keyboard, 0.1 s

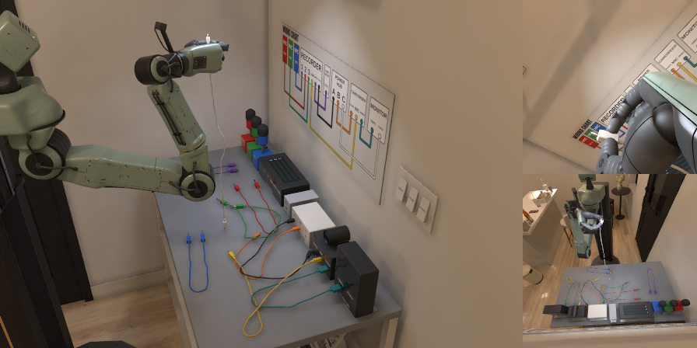R -157 406 1400, -2 4 100, 99 11 2, 0, tips 22 42 129, 24 67 132, 8 54 76, -14 51 68. Base. Camera 1894, -1 52 85, 100 1 0

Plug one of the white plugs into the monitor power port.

> f10 s10
